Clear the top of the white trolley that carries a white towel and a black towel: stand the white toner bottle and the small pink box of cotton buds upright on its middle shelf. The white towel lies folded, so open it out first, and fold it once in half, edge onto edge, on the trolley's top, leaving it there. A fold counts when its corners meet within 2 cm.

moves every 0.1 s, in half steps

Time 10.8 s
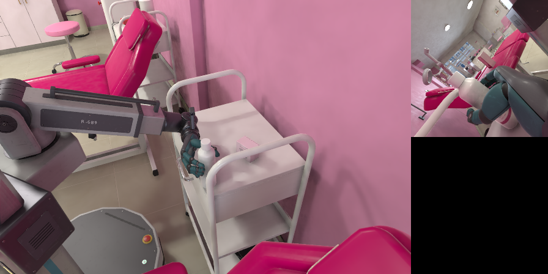C539 R491648399575500433433500425053t515512622i521579623m504580623r488581620l472587605e451641446

Rt500503500i500498500m500502500r500495500l500501500
Rt500504500i500499500r500495500l500498501
Rt500504500i500501500r500495500l500496501
Rt500504500r499500500l500496501
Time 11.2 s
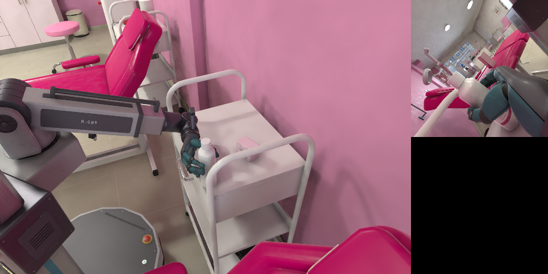C539 R491648399575500433433500425050t515515622i521578623m504581623r488578620l472585605e451641446

Rt500499500i500499500m500499500r500499500l500496501
Rt500507499i500495500m500497500r500498499l500494501
Rt501516496i500490499m500494499l500493502
R499496503t501523494i500487498m500493498r500496499l500494501
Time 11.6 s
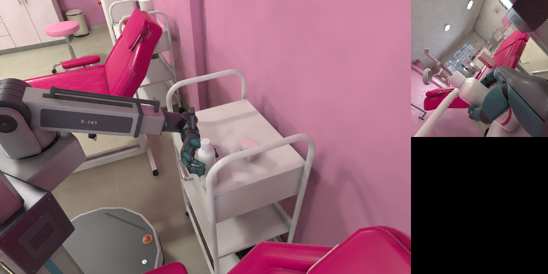C539 R492648399575500433433500425044t515518622i521577623m504577623r487577619l472578607e451641446

R499478503t501521495m500495499
R494460506t502521495i499486498m500495499l501495501
R468458521500502500500
R443466537500506500500
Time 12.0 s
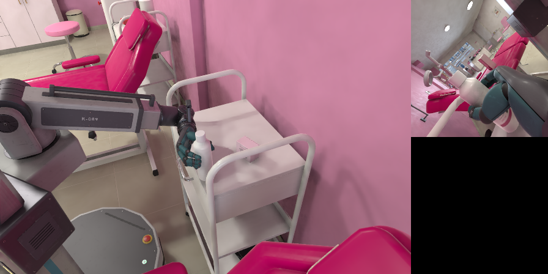C539 R489642401574500433433500426043t516518622i520576623m504576622r487577619l472576608e449636448

R424486548499508503500t501522494l501499500
R420506553499506503500
R421526554499504506500
R430542553497502507500
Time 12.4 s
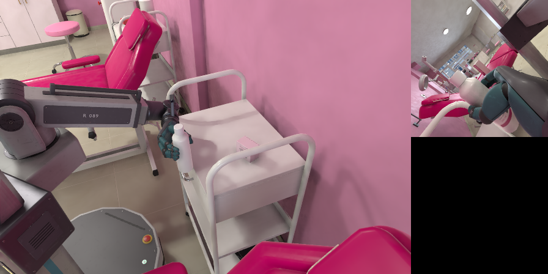C539 R470643413571502430430498428042t516518622i520576623m504576622r487576619l472576607e435635456

R439558550497496507500
R446572538498492504500
R452580510499496496500
R456576481502502492500
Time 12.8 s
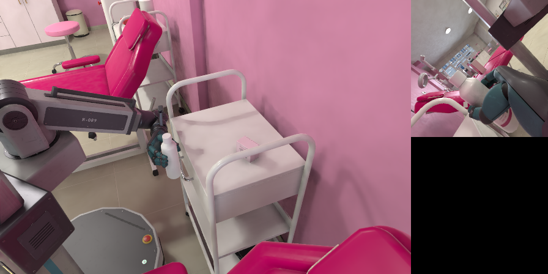C539 R459658418574500433433497426042t516518622i520576623m504576622r487576619l472576607e424647461

R464560452503512493500
R475538437502518496500t500521495i501487499
R487518444502518499500
R494506458503516501500
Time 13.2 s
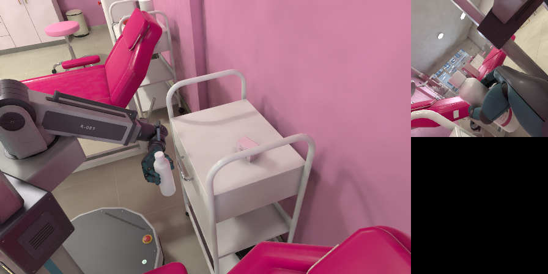C539 R453666406567499425425500433043t515518622i521576623m504576622r487576619l472576607e423655453

R497500478
hold
hold
hold
R501500502
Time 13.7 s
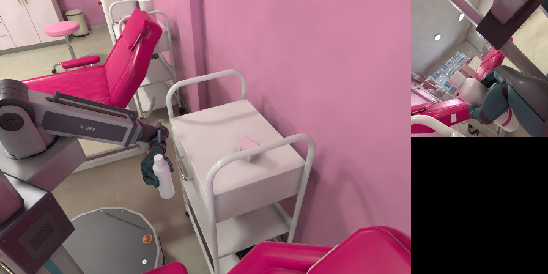C539 R453666404565500424424500435043t515518622i521576623m504576622r487576619l472576607e425654451

R501506502
R500514500e502512499
R500522500e499522498
R501528502e500528500
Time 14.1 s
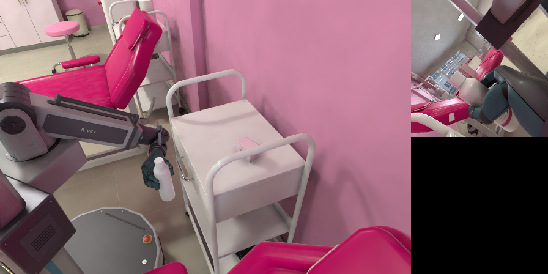C539 R453669404564500424424500436043t515518622i521576623m504576622r487576619l472576607e425657451

R501534502e500534500
R501542502e500542500
R501548502e500548500
R501552502e501550502
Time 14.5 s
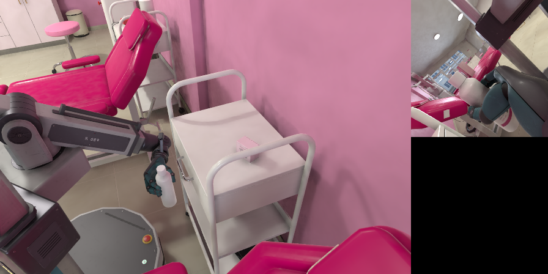C539 R453679404565500424424500435043t515518622i521576623m504576622r487576619l472576607e425667451

R501552502e501550502
R500546500e500544500
R500538500e500536500
R501532502e500532500
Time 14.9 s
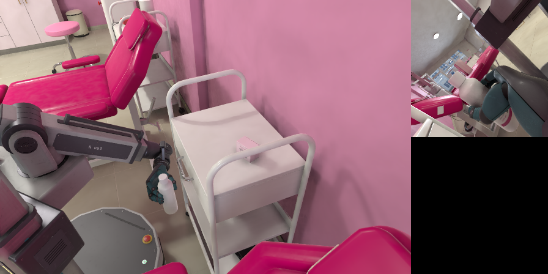C539 R453689404565500424424500435043t515518622i521576623m504576622r487576619l472576607e425677451

R501534502e500534500
R501536502e500536500
R501536502l499499500e500536500
R499536503e500536500
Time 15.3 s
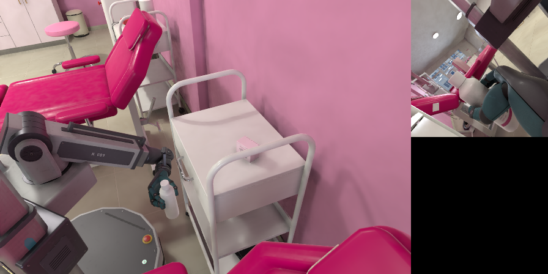C539 R453697404564500424424500436043t515518622i521576623m504576622r487576619l472577607e425684451

R498540501e500538500
R500540500e499540498
R501538502e500538500
R501534502e500534500
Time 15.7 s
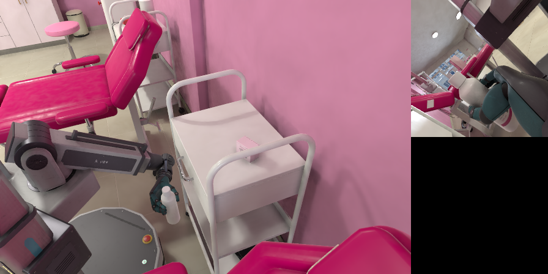C539 R453705404565500424424500435043t515518622i521576623m504576622r487576619l472577607e425693451

R500532500e500532500
R500538500e500538500
R501540502e500540500
R501536502e502536499
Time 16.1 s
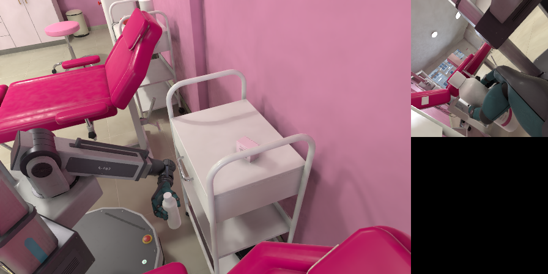C539 R453713404565500424424500435043t515518622i521576623m504576622r487576619l472577607e425701451

R501534502e500534500
R500536500e500536500
R500540500e500538500
R501536502e502536499
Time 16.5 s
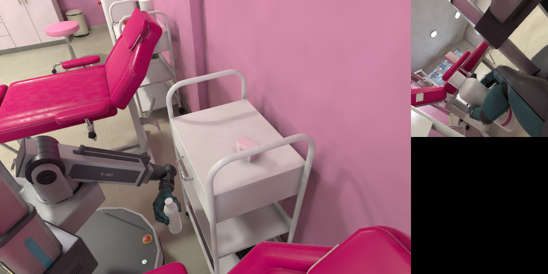C539 R453722404564500424424500436043t515518622i521576623m504576622r487576619l472577607e425709451

R501536502e500536500
R501534502e500534500
R500530500e498530501
R500532500e499532498
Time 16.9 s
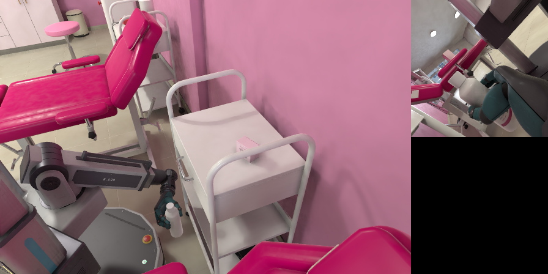C539 R453729404565500424424500435043t515518622i521576623m504576622r487576619l472577607e425717451

R501534502e500534500
R501528502e501528502
R498530501t502522495i499487498m500497500r501498500l501499500e499530498
R500536500e499536498
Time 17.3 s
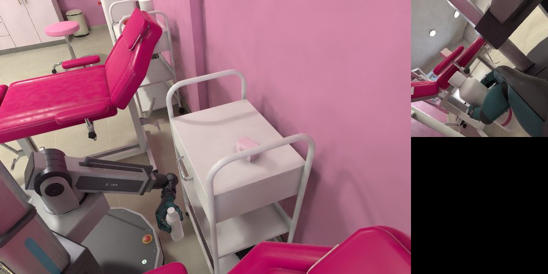C539 R453736404564500424424500436043t515518622i521575623m504576623r487577619l472577607e425724451

R501536502e501536502
R501538502e500538500
R500536500e500536500
R500534500e498534501
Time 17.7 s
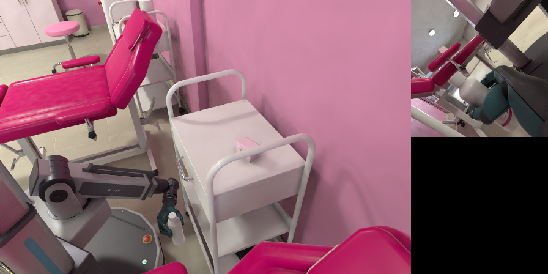C539 R453743404565500424424500435043t515518622i520576623m504576623r488577619l472577607e425732451

R501530502e498532501
R501524502e498526501
R500516500e500516500
R500508500
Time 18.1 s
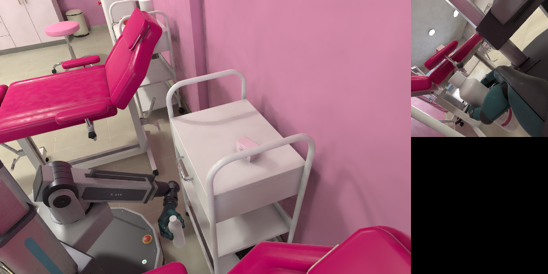C539 R453749404564500424424500436043t515518622i520576623m504576623r488577619l472577607e425737451

hold
hold
R521494503501494502500
R544484505501486502500
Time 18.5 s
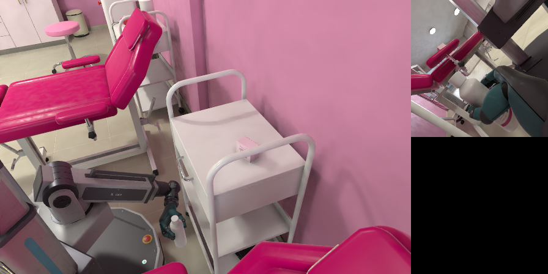C539 R455748404566500425425500434043t515518622i520576623m504576623r488577619l472577607e425737451

R565474508500478500500
R578468509499472498500
R577468507494468499500
R572470508489468498500
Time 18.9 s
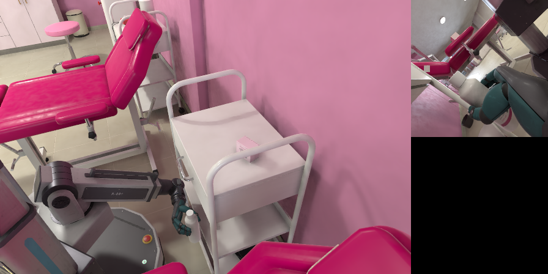C539 R473742406580498440440499420043t515518622i520576623m504576623r488577619l472577607e430733450

R576480514485472495500r499498500l499500500
R585494521488478496500
R590504524500488500500
R587512527511496505500r500497500l501497500
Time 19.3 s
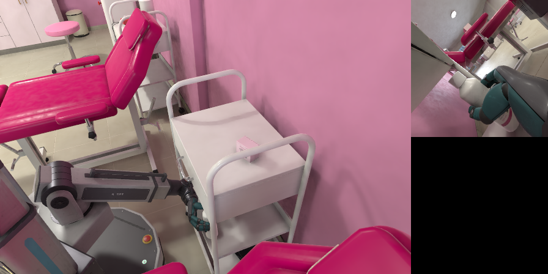C539 R491741410587495450450497413043t515518622i520576623m504576623r487577619l471577607e440735450

R566520521512500507500
R542526513508500504500
R520526508
R507522503503498501500
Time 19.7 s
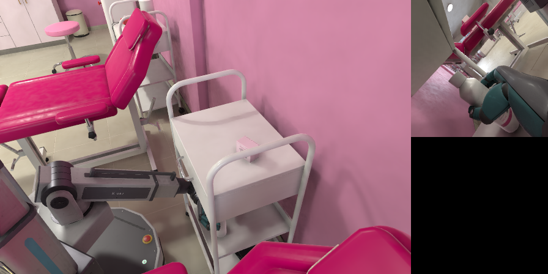C539 R499746412587500450450499413043t515518622i520576623m504576623r487576620l472576607e449737454

R501512502
hold
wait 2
R500506500t500511498i500494499m500499499r500499500l499499500
Rt499500500i499500500m500501500r500499500l499500500
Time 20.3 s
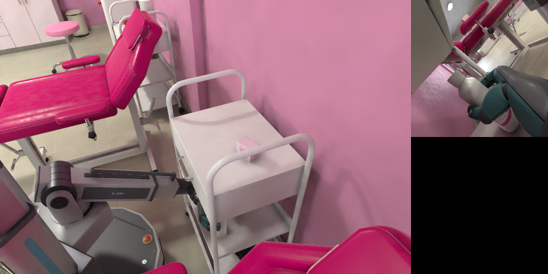C539 R499747412587500451451500413043t517517622i521576623m504576623r487576620l473576607e449738453

Rt500499500i500501500r500501500l500501500
hold
Rt499500500i500501500m500501500r500502500l500502500
Rt499500500i500502500m500502500r500502500l500502500
Rt499496500i500505500m500506500r500506500l500505499
Rt498492499i500508500m500509500r500508500l500508498
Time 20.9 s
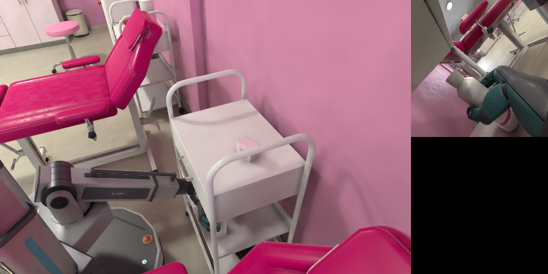C539 R499748412587500450450500413050t517514622i521579623m504579623r487579620l473580607e449738453

Rt498488499i500510500m500511500r500510500l500511497
Rt499489499i500511499m500511500r500511500l500510497
Rt500491500i500511498m500511500r501511500l499510496
Rt500491501i500511498m500511500r501508500l500508497
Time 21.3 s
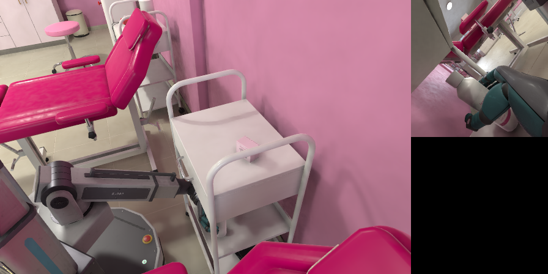C539 R499748412587500450450500413076t515501621i521592622m504592623r487593620l472592603e449738453

Rr500507500l499506497
Rt500496500r500505500
hold
hold
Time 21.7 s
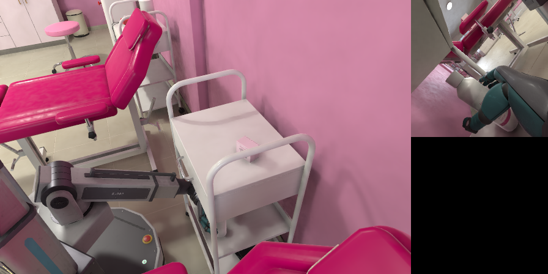C539 R499747412587500450450500413089t515495622i521599621m504600623r487600620l472598600e449738453

R488500508
R469498518
R447496525501502502500
R425496525506504506500
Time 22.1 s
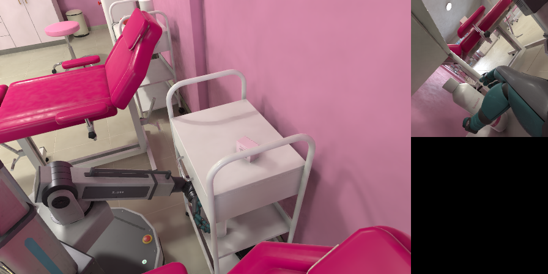C539 R490747416586502450450501414089t515495622i521599620m504600623r488600620l472598600e444737456

R412502512508512509500
R405514490508522512500
R401522474507530510500
R400524465507536510500
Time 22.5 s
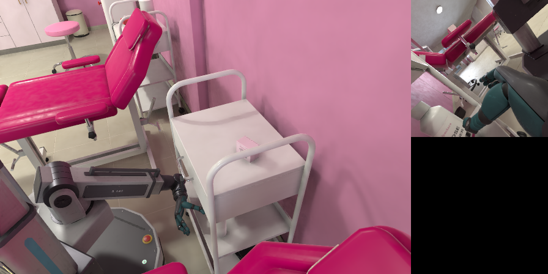C539 R469750413577511437436501423089t515495622i521599620m504600623r488600620l472598600e431734457

R407524463505538511500
R412524464504536509500
R425520470503530508500
R444514477502524506500
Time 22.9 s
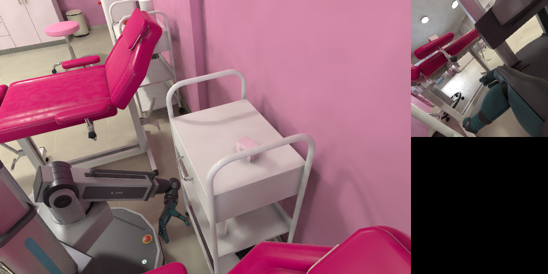C539 R451755406560516422421499439089t515495622i521599620m504600623r488600620l472598600e426736453

R465510487502516503500
R485506495501508502500
hold
hold
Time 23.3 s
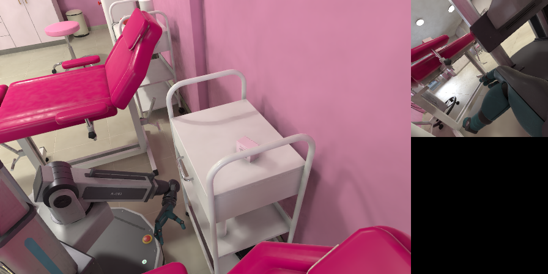C539 R448756405556518419418498443089t515495622i521599620m504600623r488600620l472598600e425736452

hold
R500498500
R500492500e501490502
R500484500e502482499
R500476500e501474502
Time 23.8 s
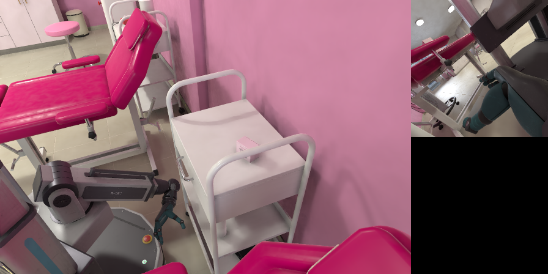C539 R448754404556518419418498443089t515495622i521599620m504600623r488600620l472598600e425734452

R501470502e502468499
R501462502e502462499
R500454500e501452502
R500448500e500448500
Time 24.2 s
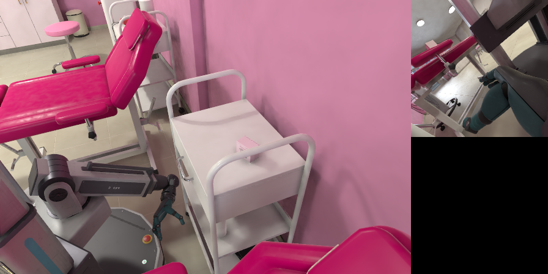C539 R448746404556518419418498443089t515495622i521599620m504600623r488600620l472598600e425726452

R501448502e500450500
R501456502e500456500
R500458500e502458499
R500462500e502462499
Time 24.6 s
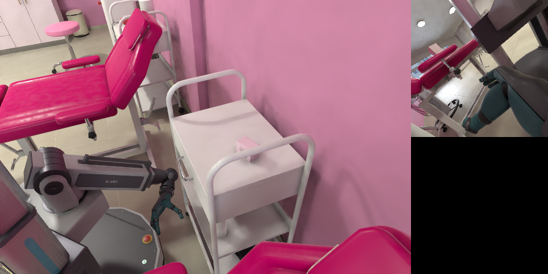C539 R448737404556518419418498443089t515495622i521599620m504600623r488600620l472598600e425716452

R500466500e502466499
R501470502e503468501
R501464502e503464501
R501464502e502464499
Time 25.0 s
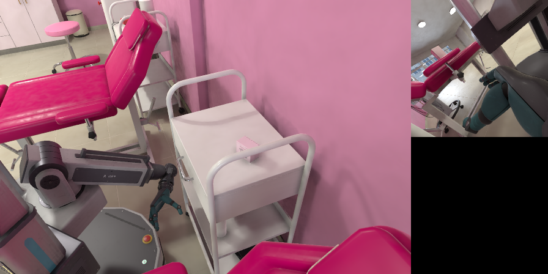C539 R448728404555518419418498443089t515495622i521599620m504600623r488600620l472598600e425709452

R500468500e502468499
R500470500e502470499
R500470500e502468499
R501470502e503468501
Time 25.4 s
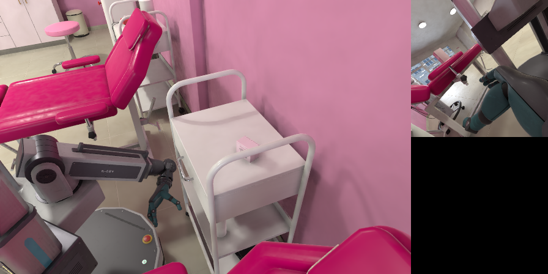C539 R448721404556518419418498443089t515495622i521599620m504600623r488600620l472598600e425702452

R501470502e501468502
R501462502e500460500
R500456500e500454500
R500452500e500452500
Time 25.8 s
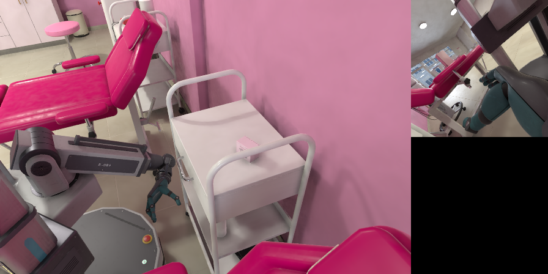C539 R448713404556518419418498443089t515495622i521599620m504600623r488600620l472598600e425694452

R501460502e500460500
R501462502e501460502
R501458502e500458500
R500456500e500454500
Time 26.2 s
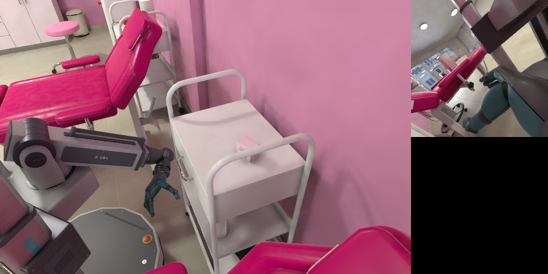C539 R448704404556518419418498443089t515495622i521599620m504600623r488600620l472598600e425685452

R500454500e500454500
R501458502e500458500
R501460502e500460500
R501458502e500458500
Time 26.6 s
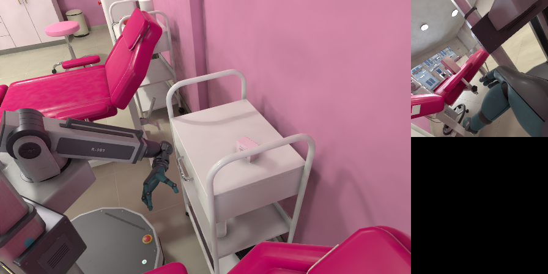C539 R448695404556518419418498443089t515495622i521599620m504600623r488600620l472598600e425676452

R500456500e502454499
R500454500e500454500
R501462502e500462500
R501464502e503462501
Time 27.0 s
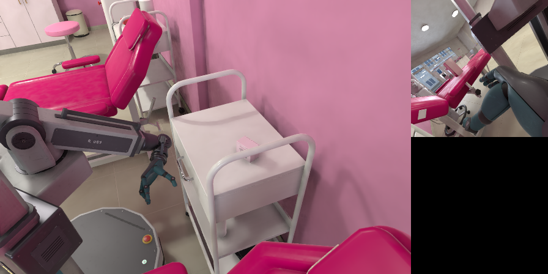C539 R448687404556518419418498443089t515495622i521599620m504600623r488600620l472598600e425667452

R501464502e500464500
R501470502e500468500
R501478502e501476502
R501486502
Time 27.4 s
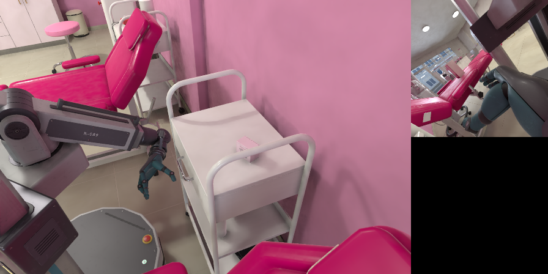C539 R448679404556518419418498443089t515495622i521599620m504600623r488600620l472598600e425660452

hold
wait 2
R500498500
hold
R501498504
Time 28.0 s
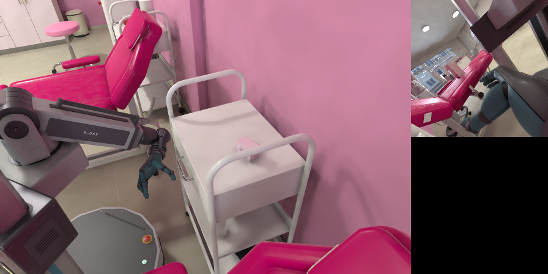C539 R448679404556518419418498443089t515495622i521599620m504600623r488600620l472598600e425659452

R503498515497494499500
R507496529494488499500
R516480547494482499500
R527458556498482501500
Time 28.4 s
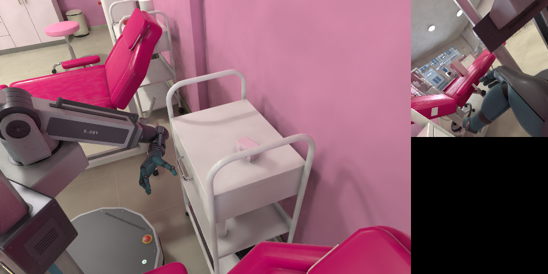C539 R450677410562515423422497437089t515495622i521599620m504600623r488600620l472598600e423659456

R541436547509490503500
R555424533522500507500
R570424519525506510500
R581432514524506511500
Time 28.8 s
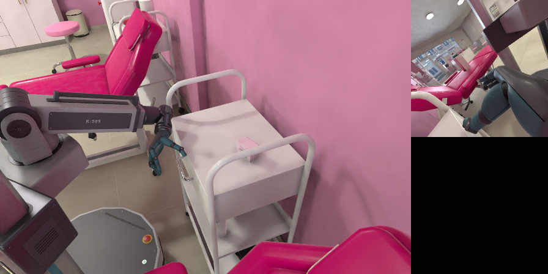C539 R461663418562528427423502436089t515495622i521599620m504600623r488600620l472598600e431642462

R589444516520502508500
R595456524516500506500
R595466528512498507500
R596472533509496506500
